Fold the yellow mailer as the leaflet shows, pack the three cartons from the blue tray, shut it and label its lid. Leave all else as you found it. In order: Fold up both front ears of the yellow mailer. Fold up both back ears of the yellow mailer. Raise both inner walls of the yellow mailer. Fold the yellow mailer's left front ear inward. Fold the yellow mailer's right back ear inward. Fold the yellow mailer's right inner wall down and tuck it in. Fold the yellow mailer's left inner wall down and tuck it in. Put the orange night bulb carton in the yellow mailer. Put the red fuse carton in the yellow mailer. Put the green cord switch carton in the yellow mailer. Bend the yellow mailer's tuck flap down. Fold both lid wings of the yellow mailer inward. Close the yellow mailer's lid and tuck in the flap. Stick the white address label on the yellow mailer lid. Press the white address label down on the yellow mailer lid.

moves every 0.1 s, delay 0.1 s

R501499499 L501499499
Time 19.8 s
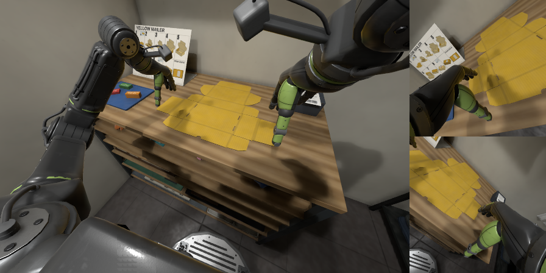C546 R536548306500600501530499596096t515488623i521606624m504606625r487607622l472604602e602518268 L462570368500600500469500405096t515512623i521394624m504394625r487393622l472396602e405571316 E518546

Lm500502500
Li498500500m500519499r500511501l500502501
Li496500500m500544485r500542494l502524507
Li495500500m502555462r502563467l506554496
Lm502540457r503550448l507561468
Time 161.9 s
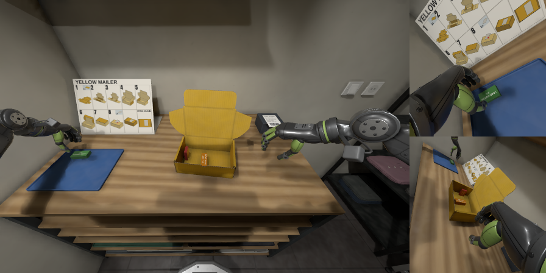C540 R555584330479597515422474557040t515519624i521573626m504574626r488575622l472576609e631560253 L352609362500600500511500401051t515486624i521420625m504420625r488420621l472417610e374573266 E500540

hold
L501510500500501500500
L501521500
L501525499500501500500
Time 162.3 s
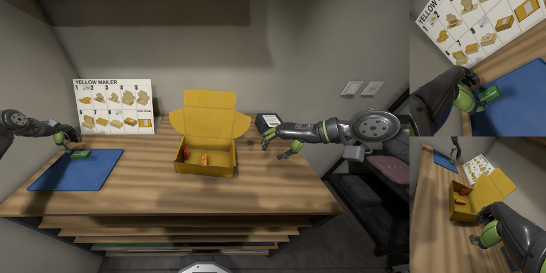C540 R555584331479597515422474557040t515519624i521573626m504574626r488575622l472576609e631560253 L352611362500600500510500401051t515486624i521420625m504420625r488420621l472417610e374574266 E500540

L501523498
L500520498
L500515499
L501507499
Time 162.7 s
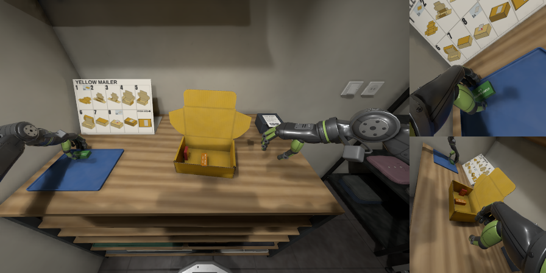C540 R555584331479597515422474557040t515519624i521573626m504574626r488575622l472576609e631560253 L352622362500600500509500400051t515486624i521420625m504420625r488420621l472417610e374578266 E500540

L501502499
hold
Li500498500m500499500
Lt500494500i500504500m500505500r500505500l500504500
Li500505500
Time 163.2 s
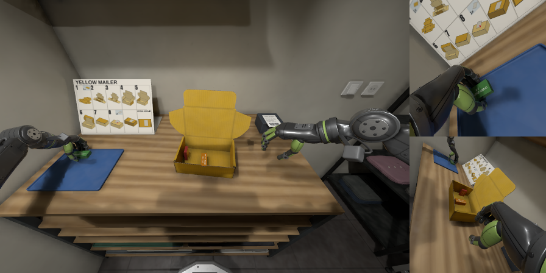C540 R555584331479597515422474557040t515519624i521573626m504574626r488575622l472576609e631560254 L352624362500600500510500400050t515486624i521421625m504421625r488420621l472417610e374578266 E500540

Lm500505500r500505500
Lt500496500i500504500m500505500r500505500l500503500
Lt500497500i500504500m500505500r500505500l500504500
Lt500497500i500504500m500505500r500505500
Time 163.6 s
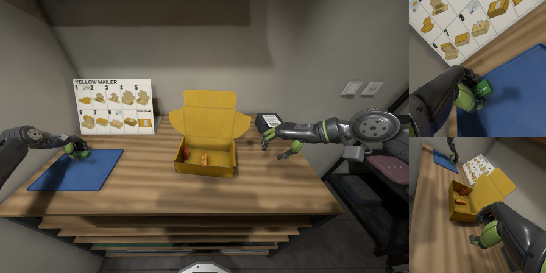C540 R555584331479597515422474557040t515519624i521573626m504574626r488575622l472576609e631560253 L352624362500600500510500400039t515480624i521427625m504427625r488426622l472422610e374578265 E500540

Lt500496500i500504500m500505500r500505500l501504500
Lt500501500i500504500m500500499r500505500l501504500
Lt500499500i500499500m500501500r500505500l500506500
Lt501489498i500503499m500503499r500501500l500507500
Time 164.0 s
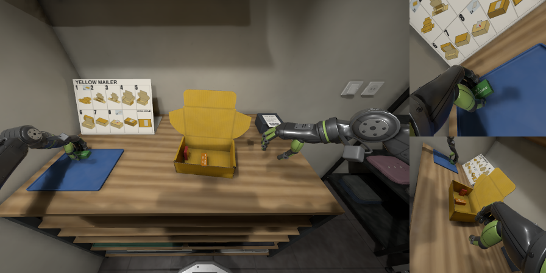C540 R555584331479597515422474557040t515519624i521573626m504574626r488575622l472576609e631560253 L352624362500600500510500400035t515480625i521431625m504431625r488432622l473428610e374578266 E500540

Lt502479495i500508498m500506499r500503499
Lt502474493i500513497m500507498r500504499
Lt501476493
Lt500476493i499514496m500509497l500501500
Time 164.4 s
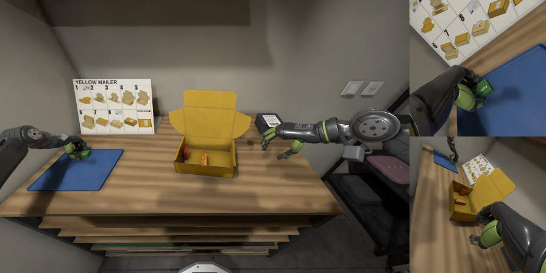C540 R555584331479597515422474557040t515519624i521573626m504574626r488575622l472576609e631560253 L352624362500600500510500400031t516477624i521430625m504432625r487433622l473434610e374578266 E500540

Lr501505499
hold
Lt500475493
hold
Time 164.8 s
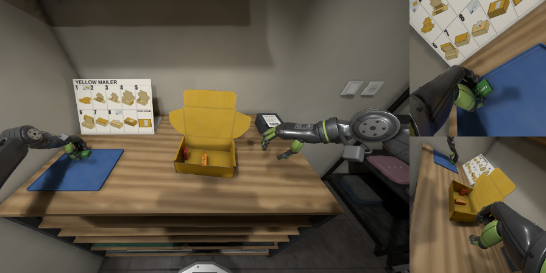C540 R555584331479597515422474557040t515519624i521573626m504574626r488575622l472576609e631560253 L352624362500600500510500400031t516477624i520431625m504432625r488434622l472434610e374578266 E500540

hold
hold
L500497498
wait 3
L501488499
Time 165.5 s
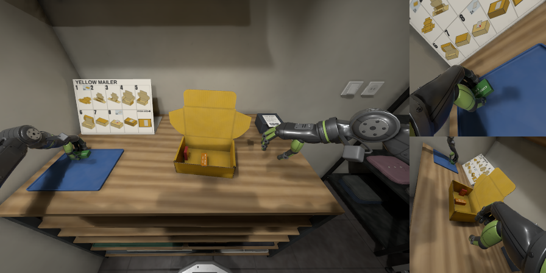C540 R555584331479597515422474557040t515519624i521573626m504574626r488575622l472576609e631560253 L352624361500600500510500400031t516477624i520431625m504432625r488434622l472435610e374578265 E500540

L501476499t499475493
L500462499e497485501
L501457499
L501470499
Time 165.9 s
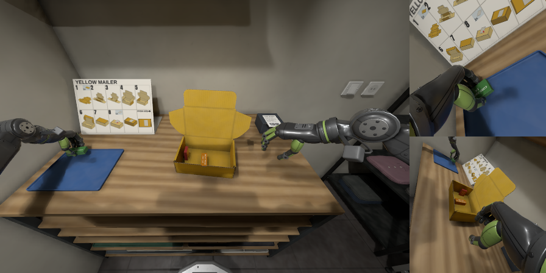C540 R555584330479597515422474557040t515519624i521573626m504574626r488575622l472576609e631560253 L352612361500600500510500400031t516477624i520431625m504432625r488434622l472435610e373573266 E500540

hold
hold
L500499499
L503496499t498475493i500513497
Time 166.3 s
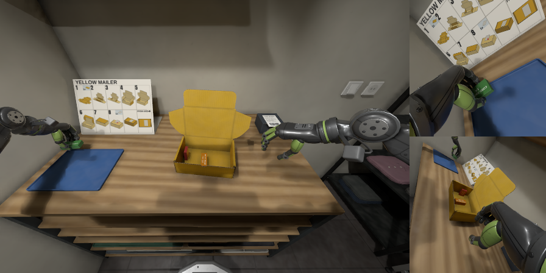C540 R555584331479597515422474557040t515519624i521573626m504574626r488575622l472576609e631560253 L352607361500600500509500400031t516477624i520431625m504432625r488434622l472435610e373572266 E500540

L514481498500501500500
L528467496500502500500
L542470495
L552481496500502500500
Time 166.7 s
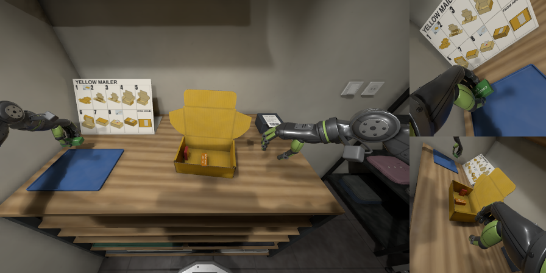C540 R555584330479597515422474557040t515519624i521573626m504574626r488575622l472576609e631560253 L358600361500600500508500400031t515477624i521432625m504432625r488434622l472435610e373570265 E500540

L556489497
L559493497500502499500
L559495496
L560495496500502500500e505502510
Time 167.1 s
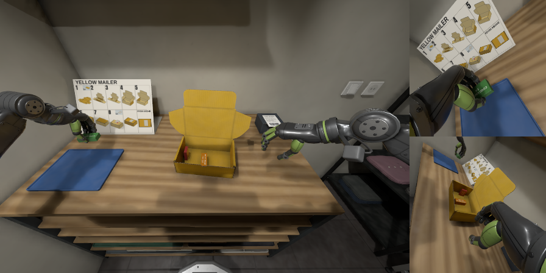C540 R555584331479597515422474557040t515519624i521573626m504574626r488575622l472576609e631560253 L385594360500600500505500400031t515477624i521432625m504432625r488434622l472435610e373571265 E500540

L561495496
L561496496500502500500
L562497497
L562497497500502499500
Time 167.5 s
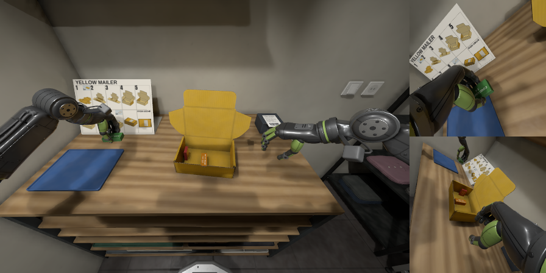C540 R555584331479597515422474557040t515519624i521573626m504574626r488575622l472576609e631560253 L409593358499600500503500400031t515477624i521432625m504432625r488434622l472435610e376573271 E500540

L562497496
L561498496499502500500
L560498496499502500500e529502532
L560498496500502500500e531500531
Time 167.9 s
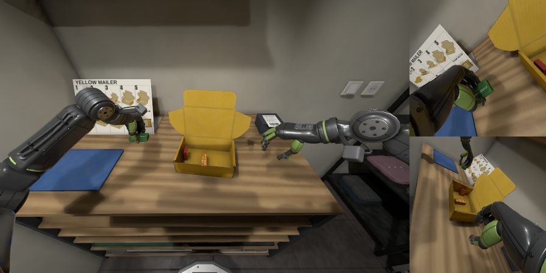C540 R555585330479597515422474557040t515519624i521573626m504574626r488575622l472576609e631560253 L440592357500600500500500400031t515477624i521432625m504432625r488434622l472435610e389576288 E500540

L560499496500502499500e535501530
L559500496500502499500
L557500497500502500500
L556500497
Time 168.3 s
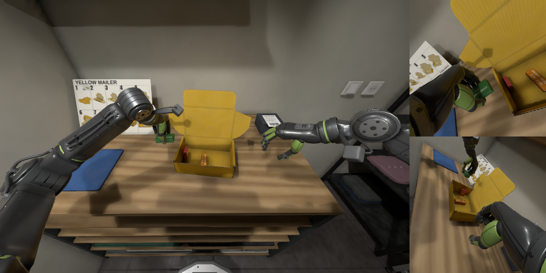C540 R555584330479597515422474557040t515519624i521573626m504574626r488575622l472576609e631560253 L463592356500600500498500400031t515477624i521432625m504432625r488434622l472435610e401577298 E500540

L554501496501502500500
L553502496
L551503496500502499500
L549504497e538494511
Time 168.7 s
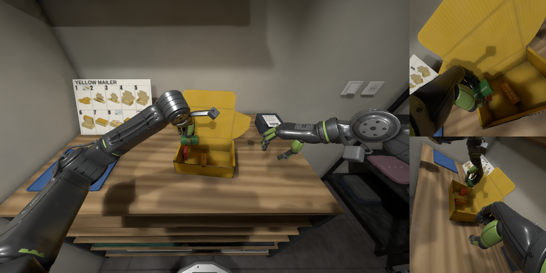C540 R555585330479597515422474557040t515519624i521573626m504574626r488575622l472576609e630560253 L488593354500600500495500400031t515477624i521432625m504432625r488434622l472435610e420577307 E500540

L547507497e534485510
L543510497501501500500e529481508
L534519497e523492504
L522527498e516507500
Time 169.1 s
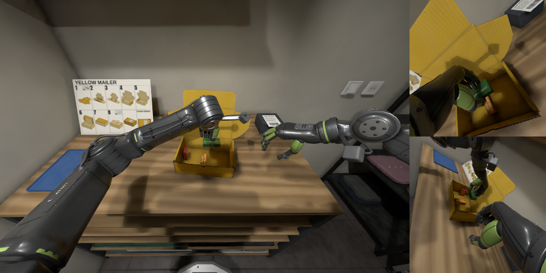C540 R555585330479597515422474557040t515519624i521573626m504574626r488575622l472576609e630560253 L509597353500600500493500400031t515477624i521432625m504432625r488434622l472435610e435571311 E500540

L511532498e510515498
L504533499
L500533499
L499531499
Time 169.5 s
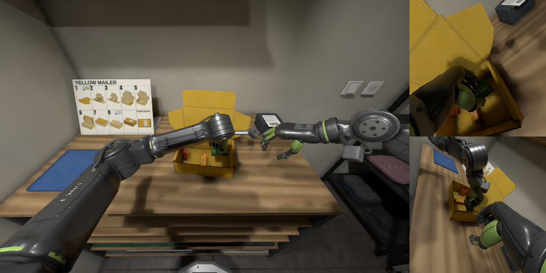C540 R555585330479597515422474557040t515519624i521573626m504574626r488575622l472576609e630560253 L516611353500600500493500400031t515477624i521432625m504432625r488434622l472435610e439576311 E500540

L500527499
L499522499
L499512498
L499503499
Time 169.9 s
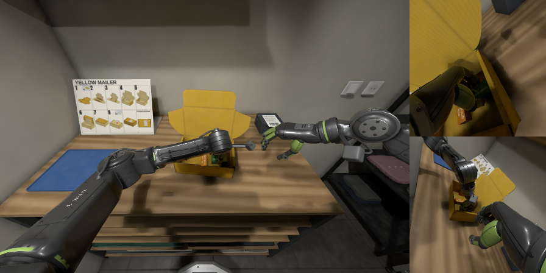C540 R555584330479597515422474557040t515519624i521573626m504574626r488575622l472576609e630560253 L516624353500600500493500400031t515477624i521432625m504432625r488434622l472435610e439584308 E500540

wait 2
Lt500481495i500509498m501506498r500504499
Lt500493499i500503500m500502500r500501500
Lt500501500i500499500m500499500r500499500l500499500
Lt500503500i500497500m500497500r500497500l500496500
Lt500505500i500495500m500495500r500495500l500494500
Lt500511500i500486500m500486500r500487500l500485500
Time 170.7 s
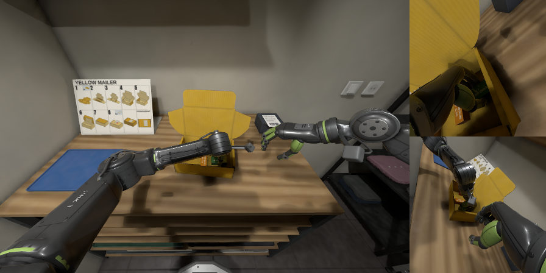C540 R555585330479597515422474557040t515519624i521573626m504574626r488575622l472576609e630560253 L516624353500600500493500400036t515480624i521429625m504430625r487431622l472432610e439584309 E500540

Lt500512500i500490500m500489500r500488500l501487500
Lt500511500r500491499l500490499
Lt500502500m500497500l500495499
Lt500498500
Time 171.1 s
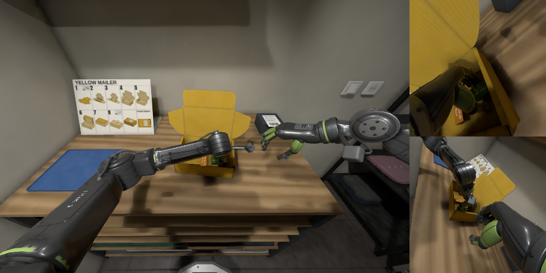C540 R555584330479597515422474557040t515519624i521573626m504574626r488575622l472576609e630560253 L516624353500600500493500400059t515492624i521418625m504419625r487418621l473417609e439584309 E500540

Lt500496500
Lm501498500
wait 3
Lm500501500
L498500499
Lt500499500m499501500
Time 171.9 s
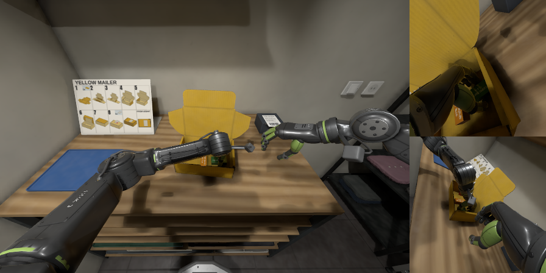C540 R555584330479597515422474557040t515519624i521573626m504574626r488575622l472576609e630560253 L516624353500600500493500400057t515489625i521418625m505417625r487418621l473416609e439584309 E500540

L498500500
hold
hold
L498473499e501485505
L496447499m500501500e501470509
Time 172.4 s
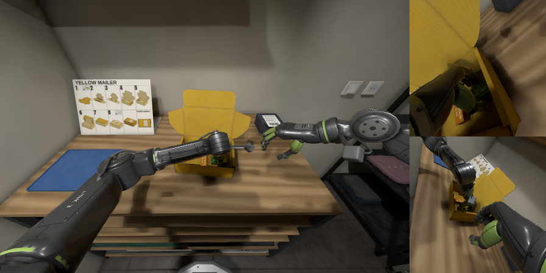C540 R555585330479597515422474557040t515519624i521573626m504574626r488575622l472576609e630560253 L516623353500600500493500400056t515489625i521418625m504418625r487418621l473416609e438581309 E500540

L492438499500500500500
L483443497
L465456495501504498500
L449471494502509496500
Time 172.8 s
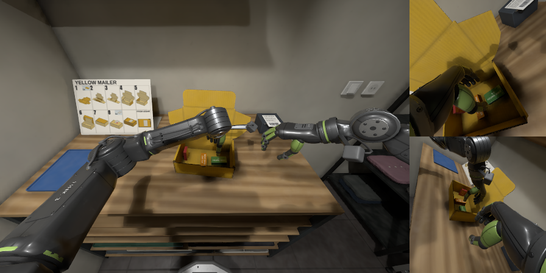C540 R555584330479597515422474557040t515519624i521573626m504574626r488575622l472576609e630560253 L512600353500600500493500400055t515488625i521418625m504419625r487418621l473416609e436572311 E500540

L439481493502513494500
L437485491502515492500e428506471
L438488491502516492500m500499500e430505463
L438490491502517492500
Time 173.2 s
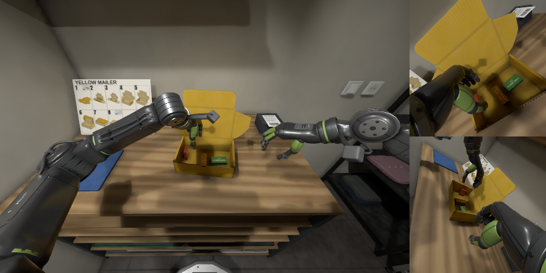C540 R555584330479597515422474557040t515519624i521573626m504574626r488575622l472576609e631560253 L488591350509600503476505403055t515488625i521418625m504419625r487418621l473416609e409572303 E500540

L438491491502517492500
L438490492503517492500
L437491492503517491500
L437492492502516491500
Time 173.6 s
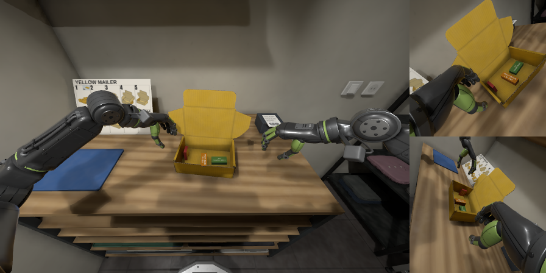C540 R555584330479597515422474557040t515519624i521573626m504574626r488575622l472576609e631560253 L461586347522598503453513413055t515488625i521418625m504418625r487418621l473416609e383574282 E500540

L437492493502516492500
L443492493502516493500
L466494495502510495500
L489497498
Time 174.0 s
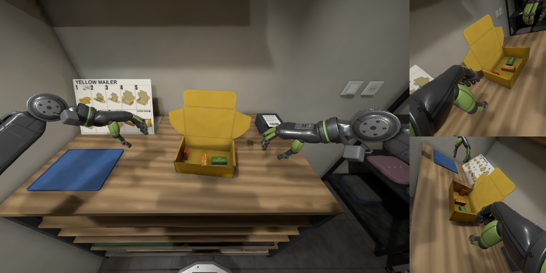C540 R555584331479597515422474557040t515519624i521573626m504574626r488575622l472576609e631560253 L435583344535594500436524427055t515488625i521418625m504418625r487418621l473416609e372572265 E500540

hold
hold
hold
hold
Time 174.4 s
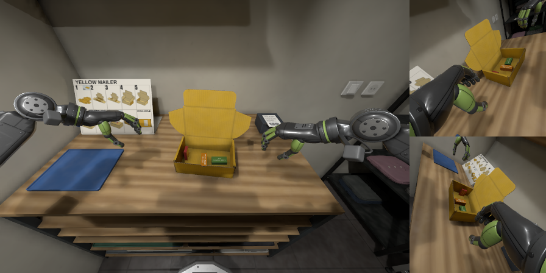C540 R555584331479597515422474557040t515519624i521573626m504574626r488575622l472576609e631560253 L432582344536593500434526429055t515488625i521418625m504418625r487418621l473416609e372572263 E500540

L501500498
hold
L501500499
hold
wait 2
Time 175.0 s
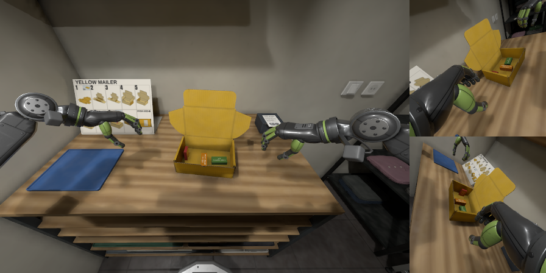C540 R555584331479597515422474557040t515519624i521573626m504574626r488575622l472576609e631560253 L432582343536593500434525429055t515488625i521418625m504418625r487418621l473416609e372572263 E500540

B497503495
B489513483
B480524468
B474531460
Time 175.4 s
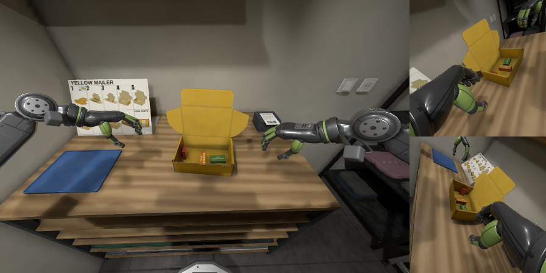C540 R554585330478597515422474557040t515519624i521573626m504574626r488575622l472576609e629560251 L432582343536593499434525429055t515488625i521418625m504418625r487418621l473416609e370572261 E500540

L494498495500500500500 B476529463
B484519475
L504501505
hold
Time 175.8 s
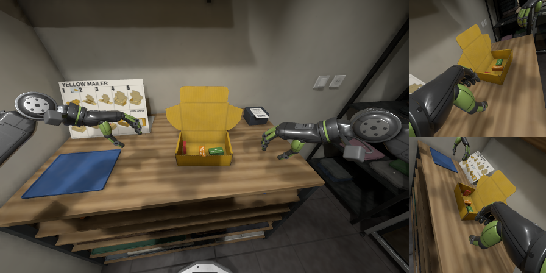C539 R556583331480597516422474556040t515519624i521573626m504574626r488575622l472576609e633560256 L433582344536593500434526429055t515488625i521418625m504418625r487418621l473416609e374572266 E500540

hold
hold
hold
hold
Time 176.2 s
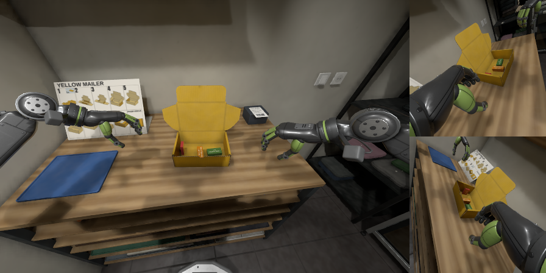C540 R555584330479597515422474557040t515519624i521573626m504574626r488575622l472576609e630560253 L432582343536593499434525429055t515488625i521418625m504418625r487418621l473416609e371572263 E500540

hold
hold
hold
hold
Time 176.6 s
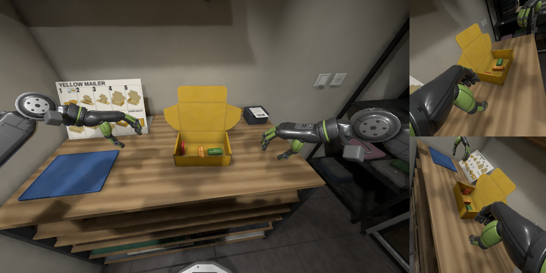C540 R555584331479597515422474557040t515519624i521573626m504574626r488575622l472576609e631560253 L432582343536593499434525429055t515488625i521418625m504418625r487418621l473416609e372572263 E500540

R483489514503509502500t500492500i500509500m500509500r500509500l500509500
R466478529505518504500t500485500i500516500m500515500r500515500l501513500
R458474535506521504500r500514500
R458474536507522504500
